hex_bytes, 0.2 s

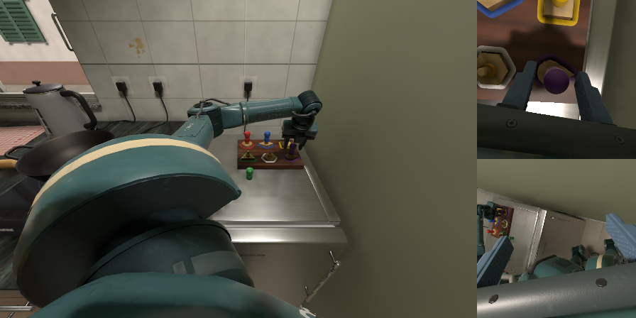R 255 -110 -213, 37 74 56, 44 40 -81, 110. L 215 388 577, 5 94 34, 99 0 -13, 46. Base. Head 60 38. Camera 469, 0 62 79, 100 0 0

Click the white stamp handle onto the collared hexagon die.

80080080080080080000082C7E875E8077E37E494F800800800800800
